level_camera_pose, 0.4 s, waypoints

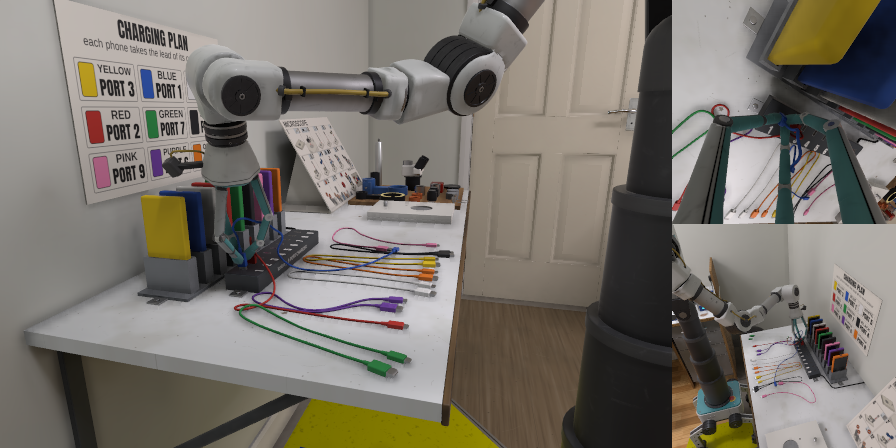R -163 232 701, -3 96 29, 27 -27 93, 0, tips 0 -10 197, 3 4 200, -3 4 199. Base. Camera 286, 0 25 97, 100 2 0
R459558425497596529527473593000t500500500i500500500m500500500 B500500500

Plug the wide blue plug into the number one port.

R460560425498596529526473593072t500535484i453471465m547471466
